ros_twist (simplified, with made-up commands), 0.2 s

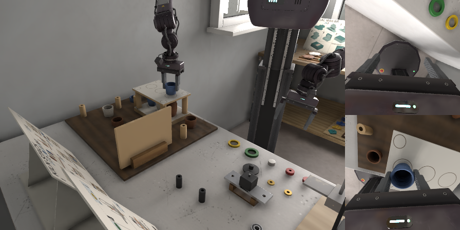R 293 -401 880, 0 0 -100, -1 -100 0, 53. L 213 114 788, 22 -19 -96, 5 -98 20, 110. Base. Camera 1225 82 1322, -78 -40 -49, -45 89 -1

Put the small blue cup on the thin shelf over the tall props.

right_twist: {linear: {x: 0.001, y: -0.002, z: -0.034}, angular: {x: 0.00, y: 0.00, z: 0.00}}
right_gripper: {position: 0.043}
left_twist: {linear: {x: 0.000, y: 0.000, z: 0.000}, angular: {x: 0.00, y: 0.00, z: 0.00}}
left_gripper: {position: 0.110}
cmd_vel: {linear: {x: 0.000, y: 0.000}, angular: {z: 0.00}}
